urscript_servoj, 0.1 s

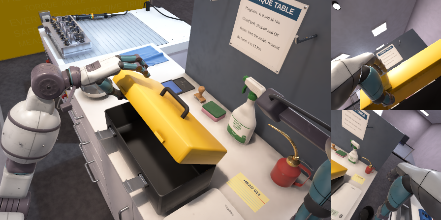R joints 153 16 -65 98 -95 114 -101, 593 99 420, 0 0 -100, 100 0 0, 119, tips 21 -13 152, 30 130 154, 6 130 155. L joints 34 58 56 111 84 -64 -11, 584 660 271, 75 -10 -66, -65 9 -75, 79, tips 22 -7 153, 30 -107 154, 6 -107 154. Torso joints 332. Camera 310 100 736, 43 60 -68, 84 -54 6
servoj([2.6674, 0.2802, -1.1262, 1.7018, -1.6578, 1.9885, -1.7677]) # right
rq_move(0) # right
set_thumb([0.021, -0.013, 0.152]) # right
set_index([0.030, 0.130, 0.154]) # right
set_middle([0.006, 0.130, 0.155]) # right
servoj([0.5946, 1.0130, 0.9785, 1.9420, 1.4646, -1.1214, -0.1906]) # left
rq_move(86) # left
set_thumb([0.022, -0.007, 0.153]) # left
set_index([0.030, -0.107, 0.154]) # left
set_middle([0.006, -0.107, 0.154]) # left
set_torso([0.332])

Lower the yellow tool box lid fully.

servoj([0.5918, 0.8746, 1.0520, 1.9797, 1.5411, -1.1248, -0.3230]) # left
rq_move(88) # left
set_thumb([0.022, -0.009, 0.153]) # left
